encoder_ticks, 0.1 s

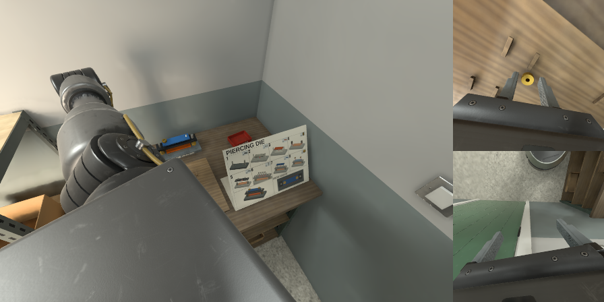R joints 120 43 -113 103 -84 21 147, 512 -341 438, 0 0 -100, 0 100 0, 110. L joints 42 89 -133 97 2 -7 2, 71 631 38, 1 0 -100, 100 3 1, 41. Torso joints 937. Base. Head 52 48. Camera 100 63 802, 42 53 -74, 78 -62 0
3416,2541,767,3222,1091,2284,3717,110,2521,3063,535,3147,2072,1968,2070,41,937,0,0,2048,2635,2592

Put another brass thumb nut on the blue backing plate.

3416,2542,767,3223,1091,2284,3717,110,2506,3041,527,3129,2095,1967,2083,41,937,0,0,2048,2635,2592
